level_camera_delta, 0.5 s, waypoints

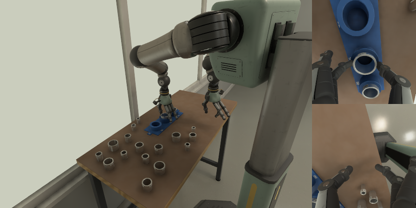R 318 559 979, 2 100 -2, 63 -2 -78, 54, tips 0 -37 145, 23 103 129, 0 35 147, -23 103 129. L 32 592 1041, 0 100 -2, -64 2 77, 54, tips 0 39 145, 23 -81 144, 0 -33 147, -23 -86 142. Base. Camera 645, -2 44 90, 100 5 0

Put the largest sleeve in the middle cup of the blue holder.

R500500500500500500499t500501500i500500500m500500500r500500500 L500490500500501499511t500503500i500496497m500494500r500498499 B500500500
